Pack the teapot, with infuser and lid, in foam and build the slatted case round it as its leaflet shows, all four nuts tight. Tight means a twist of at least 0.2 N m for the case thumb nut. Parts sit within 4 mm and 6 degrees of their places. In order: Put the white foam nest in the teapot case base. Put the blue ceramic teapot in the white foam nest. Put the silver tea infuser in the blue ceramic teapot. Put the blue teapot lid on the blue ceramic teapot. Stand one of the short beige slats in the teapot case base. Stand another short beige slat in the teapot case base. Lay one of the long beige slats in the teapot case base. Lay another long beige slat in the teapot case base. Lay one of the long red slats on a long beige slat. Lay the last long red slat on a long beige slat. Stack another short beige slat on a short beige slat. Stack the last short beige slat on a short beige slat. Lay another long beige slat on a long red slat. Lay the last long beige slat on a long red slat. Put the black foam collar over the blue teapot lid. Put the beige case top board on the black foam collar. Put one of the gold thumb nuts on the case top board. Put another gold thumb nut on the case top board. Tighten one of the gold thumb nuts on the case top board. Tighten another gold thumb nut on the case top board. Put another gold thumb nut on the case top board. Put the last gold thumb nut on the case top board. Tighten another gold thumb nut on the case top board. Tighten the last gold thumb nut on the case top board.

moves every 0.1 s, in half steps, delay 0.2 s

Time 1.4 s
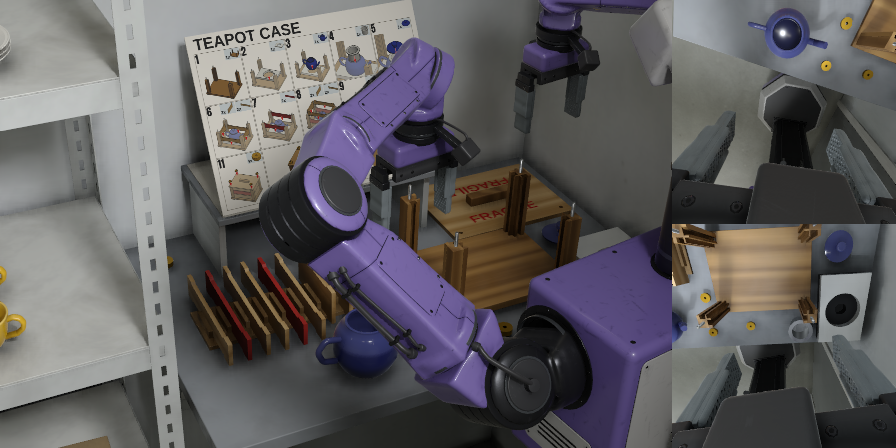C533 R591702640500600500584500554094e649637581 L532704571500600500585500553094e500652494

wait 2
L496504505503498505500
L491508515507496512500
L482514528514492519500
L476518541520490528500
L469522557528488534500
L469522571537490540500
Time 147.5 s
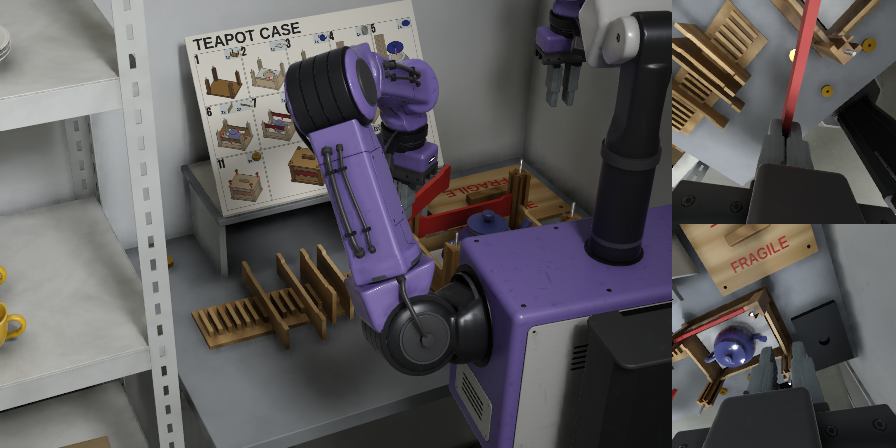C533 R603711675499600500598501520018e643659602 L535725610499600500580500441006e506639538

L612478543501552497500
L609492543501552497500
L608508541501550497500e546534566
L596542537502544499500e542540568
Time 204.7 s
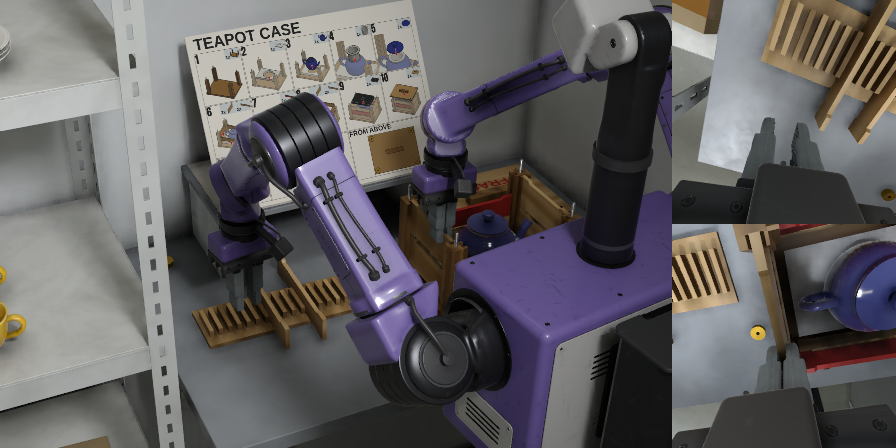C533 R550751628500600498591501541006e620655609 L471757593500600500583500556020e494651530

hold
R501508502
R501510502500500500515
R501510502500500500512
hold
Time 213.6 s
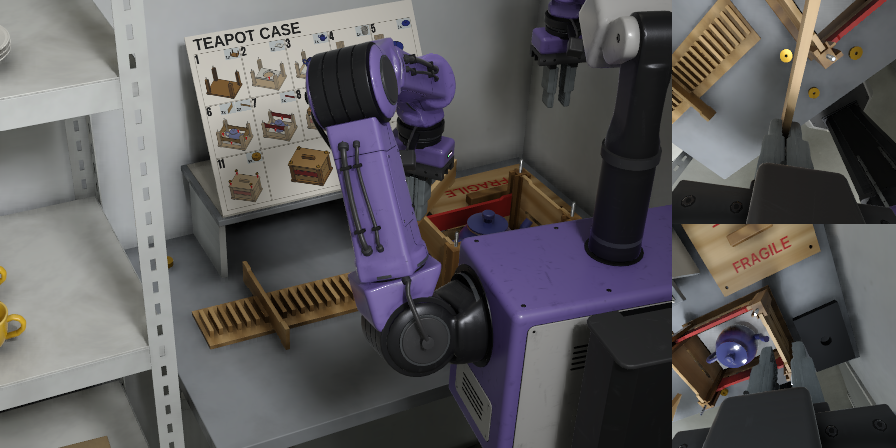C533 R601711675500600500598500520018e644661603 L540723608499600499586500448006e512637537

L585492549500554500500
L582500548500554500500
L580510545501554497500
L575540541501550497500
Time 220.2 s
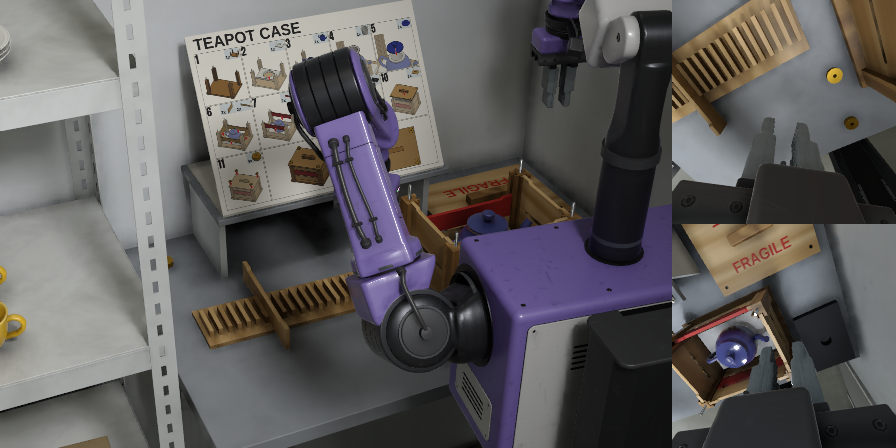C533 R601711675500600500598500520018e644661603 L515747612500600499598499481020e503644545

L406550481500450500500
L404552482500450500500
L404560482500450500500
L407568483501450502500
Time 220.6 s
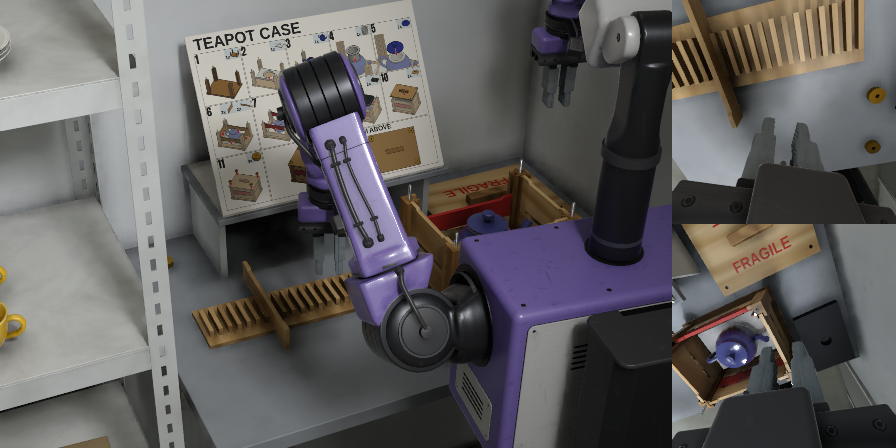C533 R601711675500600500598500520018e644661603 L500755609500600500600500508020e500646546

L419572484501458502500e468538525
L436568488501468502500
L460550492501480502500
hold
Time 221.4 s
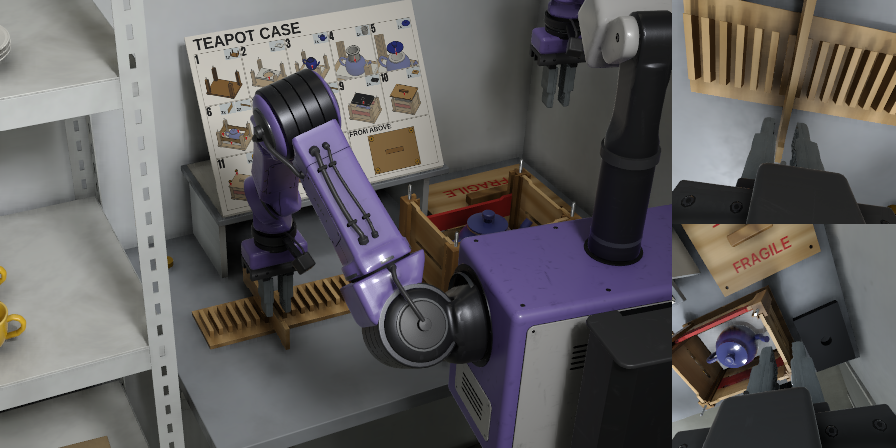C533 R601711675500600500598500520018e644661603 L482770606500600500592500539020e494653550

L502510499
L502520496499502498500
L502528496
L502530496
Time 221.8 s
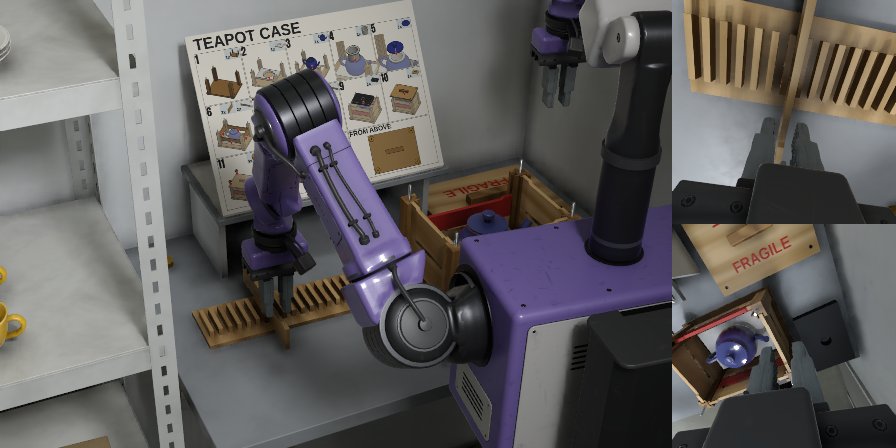C533 R601711675500600500598500520018e644661603 L482771606500600500592500539020e494654551

L502524499500500500500
L502518499
hold
hold
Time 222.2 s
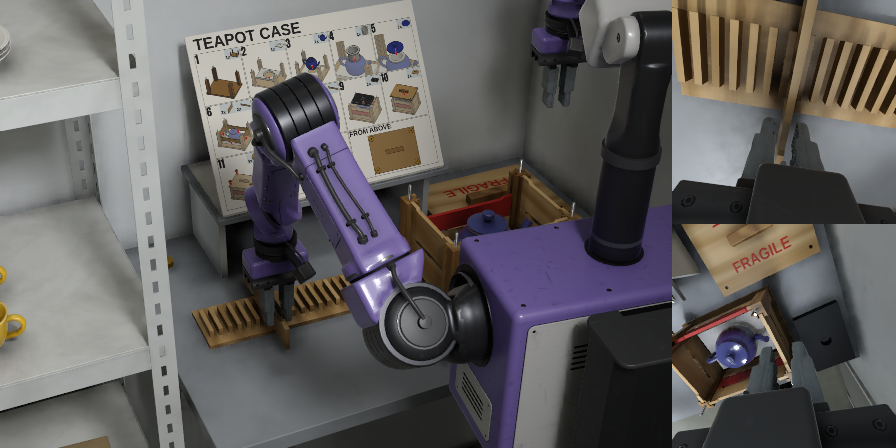C533 R601711675500600500598500520018e644661603 L483775606501600500592500538020e493656553

hold
L500500500500500500480
hold
L500500500
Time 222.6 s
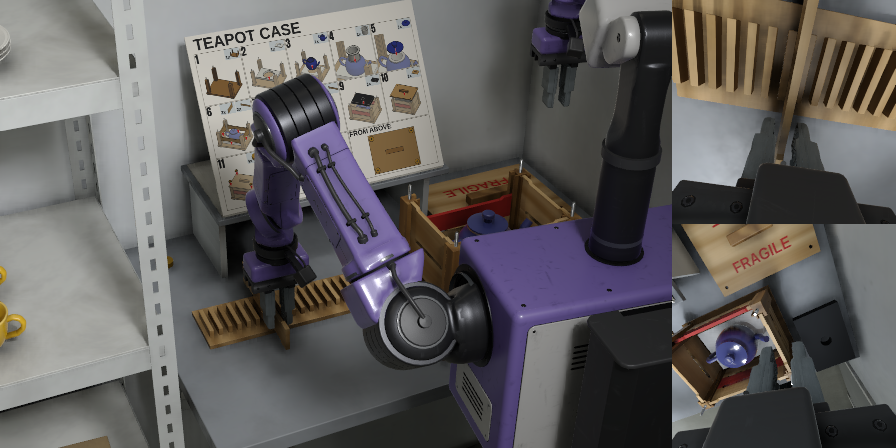C533 R601711675500600500598500520018e644661603 L483776606500600500592500538020e493656553

hold
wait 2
L501468497
L502436492
L508404476
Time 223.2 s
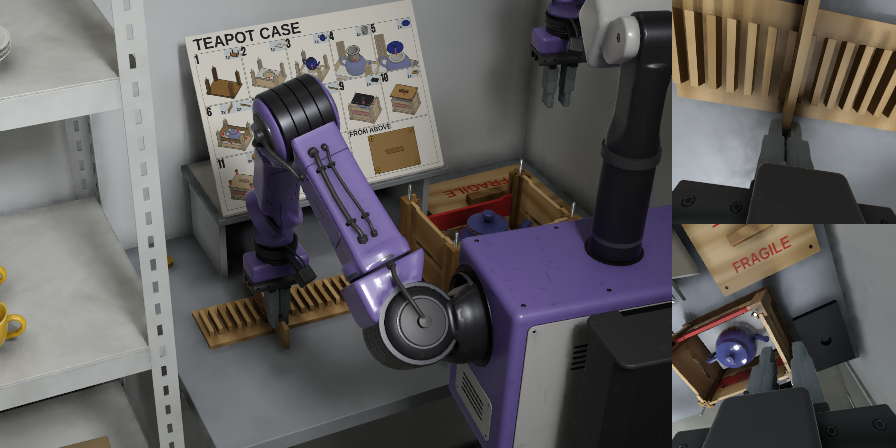C533 R601711675500600500598500520018e644661603 L483775606500600500592500538006e494656553

L520388457500502500500
L538382443500510500500
L552382447498520501500
L564394470497532499500
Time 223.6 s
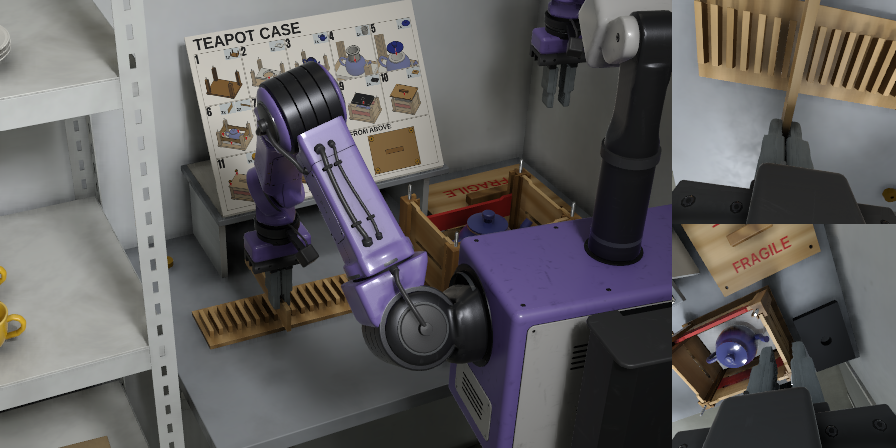C533 R601711675500600500598500520018e644661603 L485760601500600501593500537006e497646542

L569408501497542499500e518470449
L572422535497548499500
L572430563499552498500
L573436575500552500500
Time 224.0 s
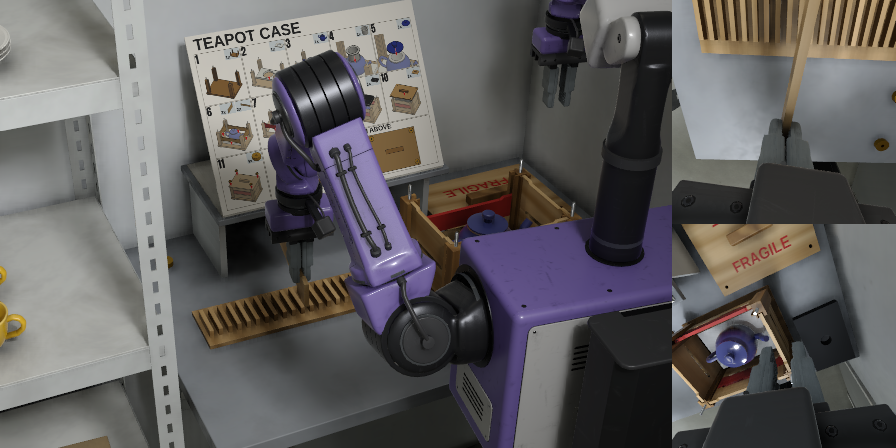C533 R601711674500600500598500520018e644661603 L495744599500600500598500519006e501639532

L575436578500552500500
L576436580500550500500
L577436582500550500500
L578436583502550499500
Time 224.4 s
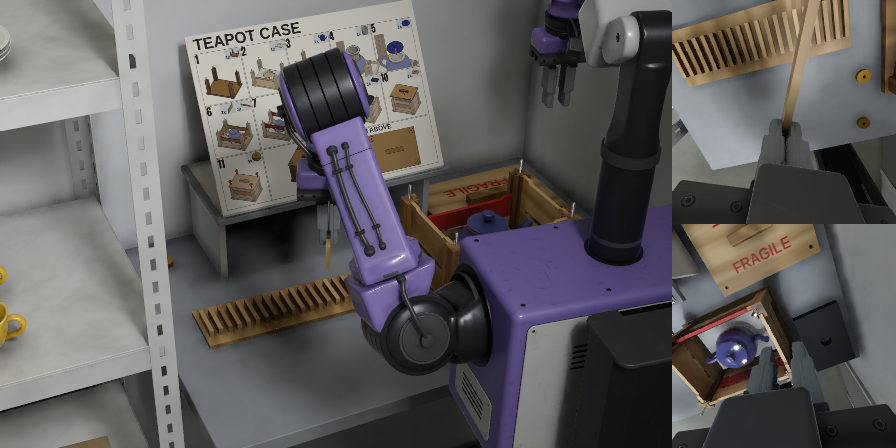C533 R601711675500600500598500520018e644661603 L507734610500600499600500491006e503640536

L575440583502552499500
L574448581502552499500
L571458580502552499500
L572470582500550500500
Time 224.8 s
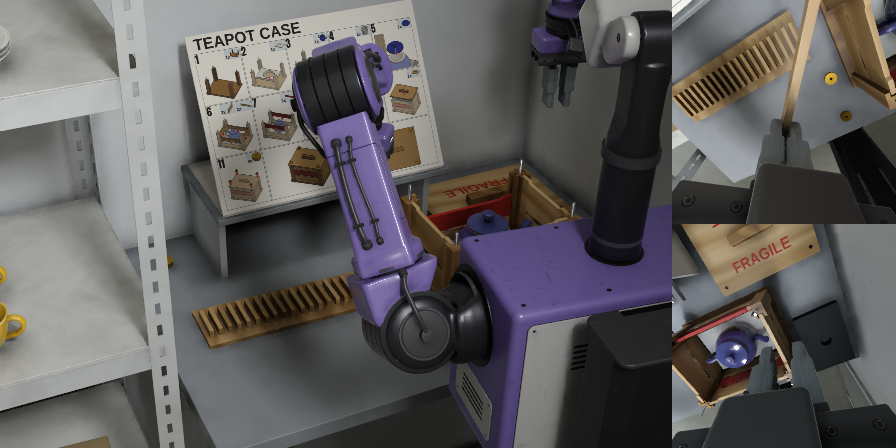C533 R601711675500600500598500520018e644661603 L518725623500600499593500464006e507643545

L572480582502550499500
L574490584502550499500
L572496582502550499500
L572500582502552499500
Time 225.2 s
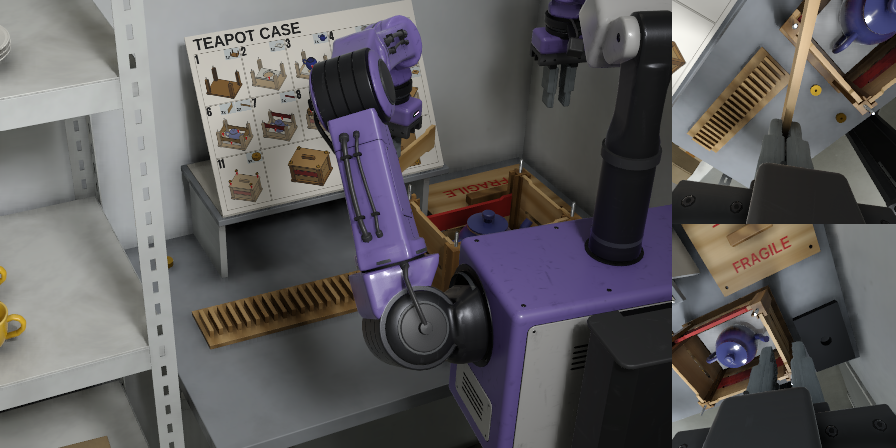C533 R601711675500600500598500520018e644661603 L529721636500600499580500441006e512649555

L571502583502552499500
L571506583502550499500
L570516579502550499500
L565546570502544499500
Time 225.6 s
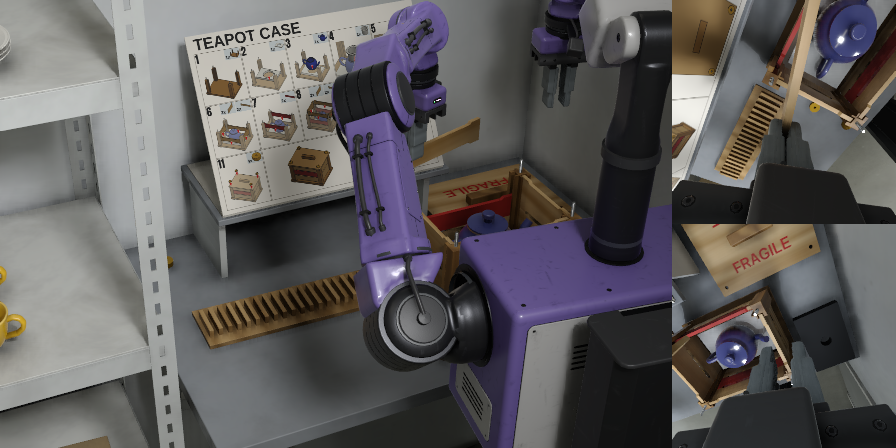C533 R601711675500600500598500520018e644661603 L540721648500600499561499421006e520660567

L557574557503538501500
L538588538
L520584521503514501500
L505558508
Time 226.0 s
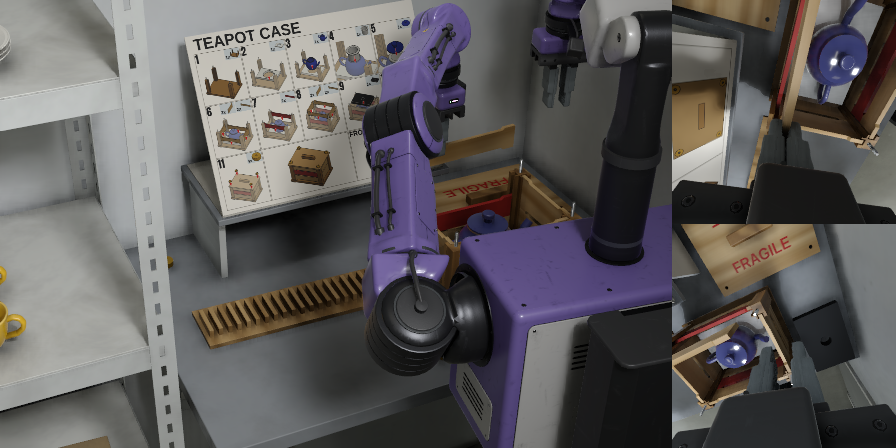C533 R601711675500600500598500520018e644661603 L550729658500600499542499409006e530676576

L498532501
L497512499500500500500
hold
hold
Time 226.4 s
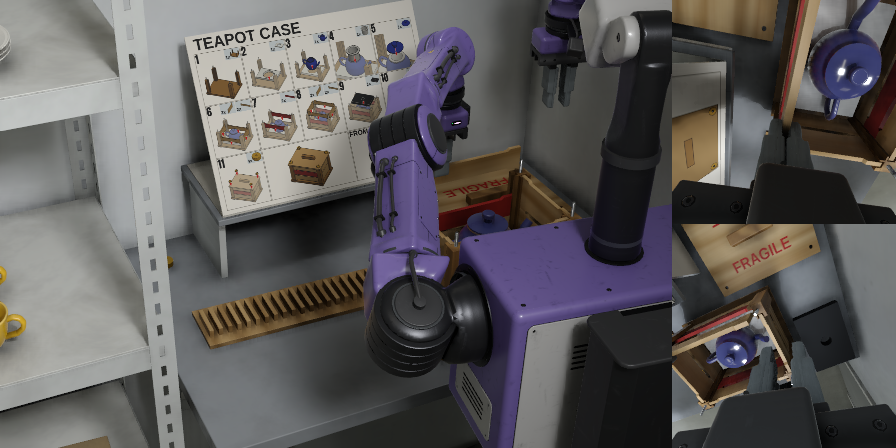C533 R601711675500600500598500520018e644661603 L550737659500600500540500408006e530678577

hold
L500506500501500497500
L501512497502498496500
L501516497503498493500
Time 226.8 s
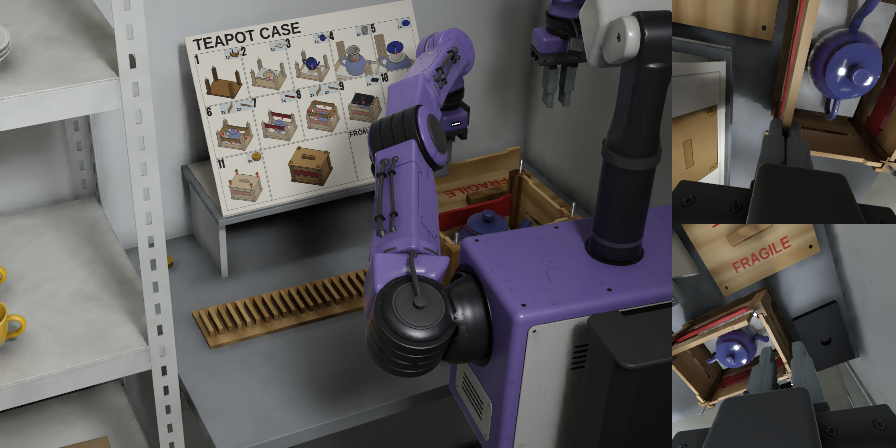C533 R601711675500600500598500520018e644661603 L550737659500600500540500408006e530679578

L499518498
L499516498502500496500
L497516499501500497500
L497512499
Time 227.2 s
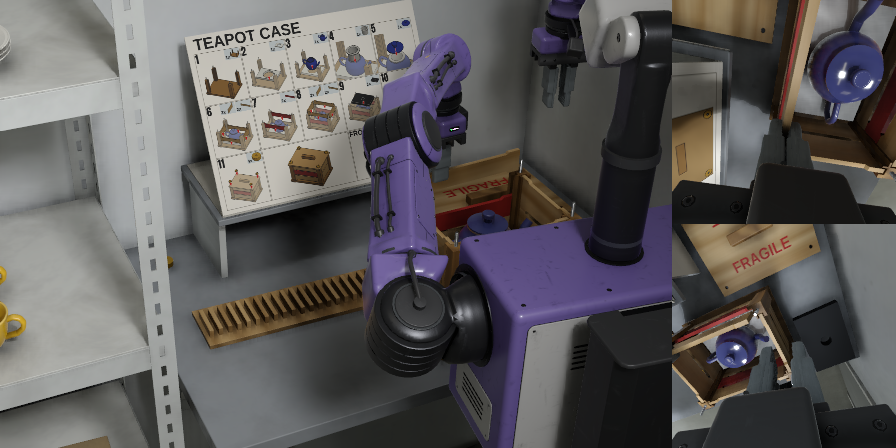C533 R601711675500600500598500520018e644661603 L550740659503600501541500409006e528677577

L494510499
L496508498498500501500
L497508499498500504500
L502510499497500507500
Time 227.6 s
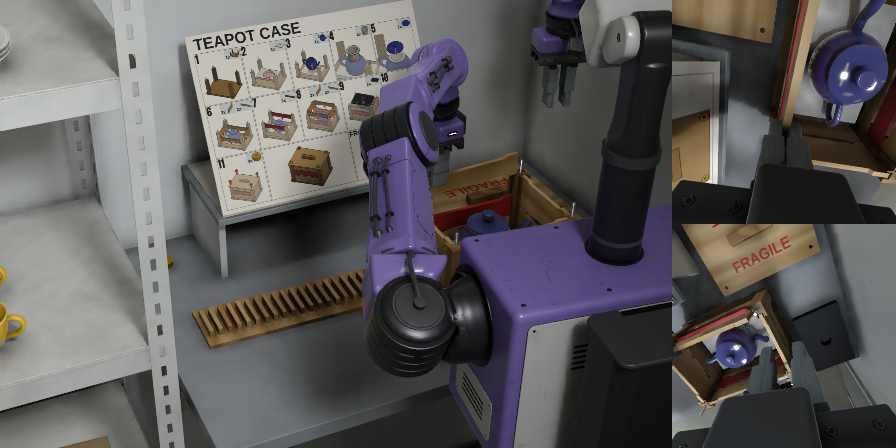C533 R601711675500600500598500520018e644661603 L550741659504600501541500409006e527677577

L503512501498500508500
L503510501
hold
hold
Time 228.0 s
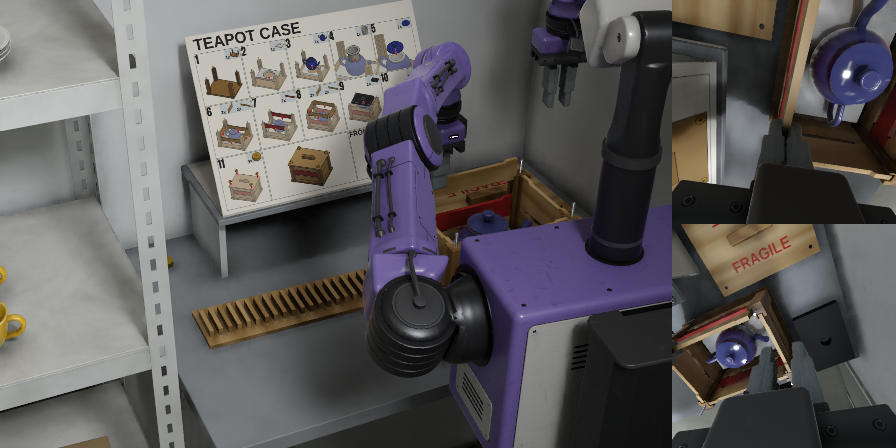C533 R601711675500600500598500520018e644661603 L550743659500600500541500409006e529679578

hold
hold
L500522500
L500542500
L500550500498500501500
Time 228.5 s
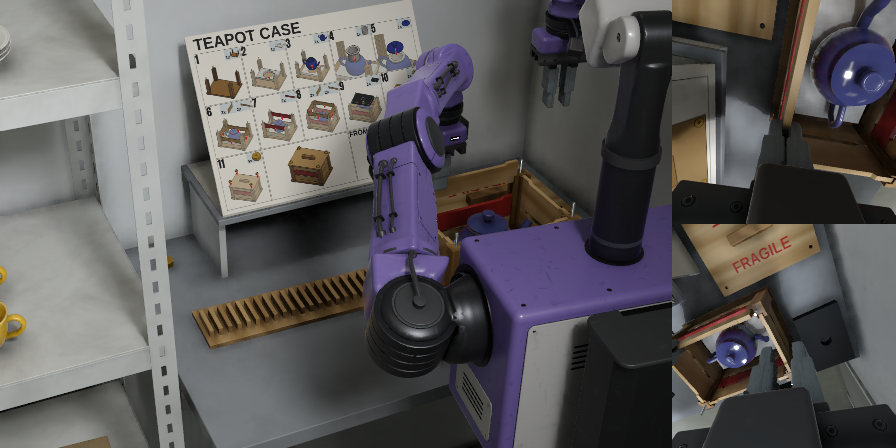C533 R601711675500600500598500520018e644661603 L550744659500600500541500409006e529680578

L500542500
L498526501
hold
hold
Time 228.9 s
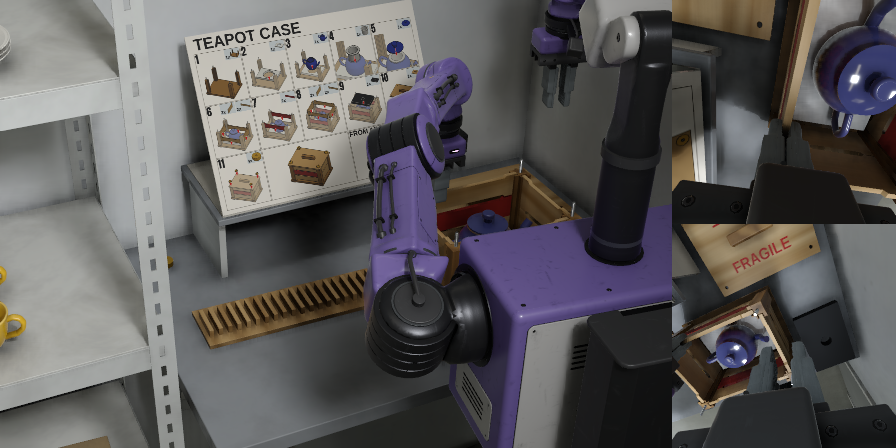C533 R601711675500600500598500520018e644661603 L550750659499600499541500409006e530683579

hold
hold
L499506498500500500515
L499506498500500500512
hold
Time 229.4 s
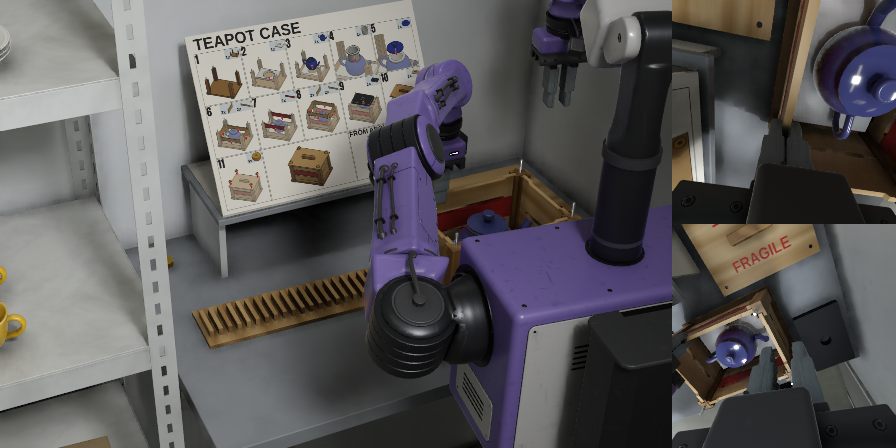C533 R601711674500600500598500520018e644661603 L550750659499600499541500409008e530683579

L500498500
L499480498
L499448498
L492412491500502500500
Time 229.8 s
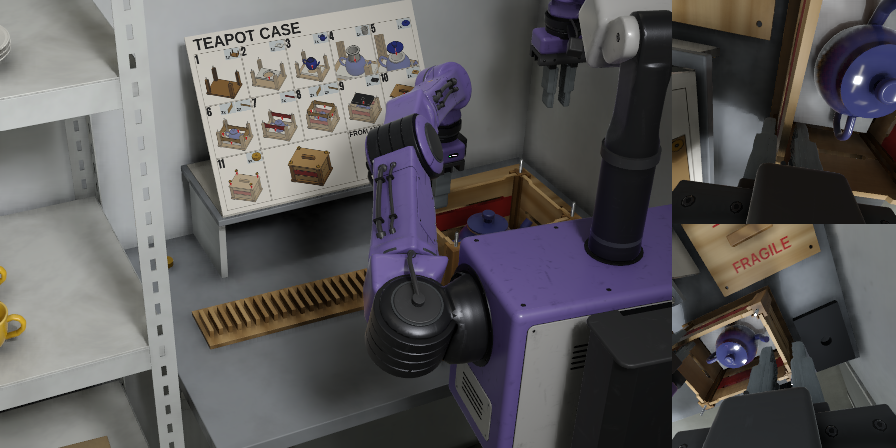C533 R601711675500600500598500520018e644661603 L550751659499600499541500409018e529683579

L483386480500504500500e476436477
L463384460500506500482e451410460
L442402433500510500500e423394442
L421438411500514500500e404390426
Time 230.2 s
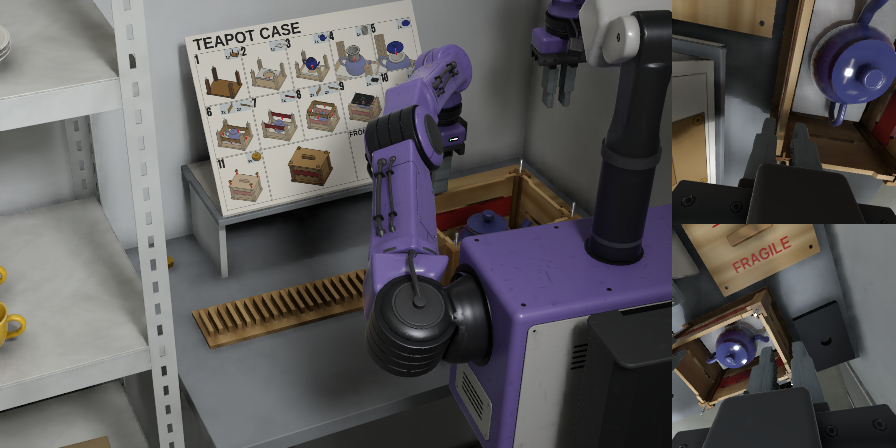C533 R601711675500600500598500520018e644661603 L549739657499600500540500408018e526674576

L409480396499518498500
L414510396499518498500
L426528407499516498500
L448528431
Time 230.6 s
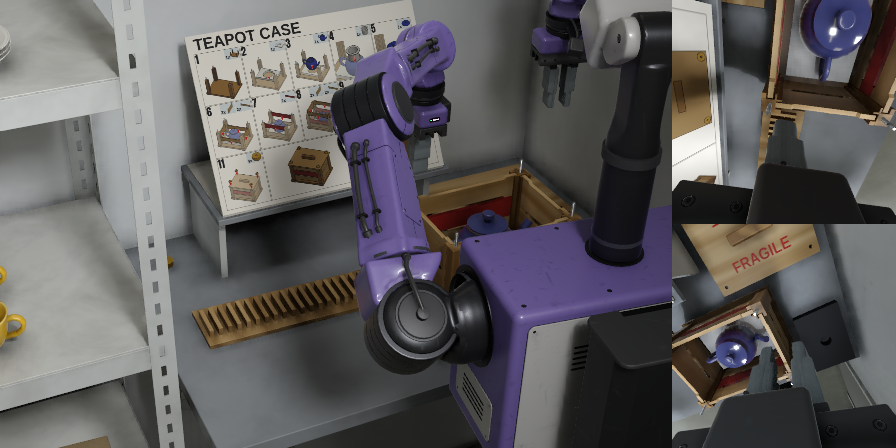C533 R601711675500600500598500520018e644661603 L537729645499600501533501406000e511658564

L470520460497508499500
hold
L496504493498502501500
hold
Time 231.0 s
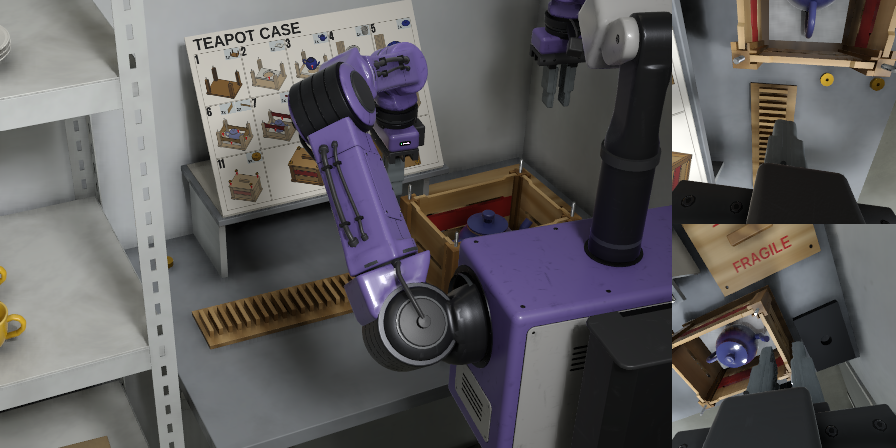C533 R601711674500600500598500520018e644661603 L529733634500600501528500404000e504654558

hold
hold
Re495494496 L500500500
Re485486491
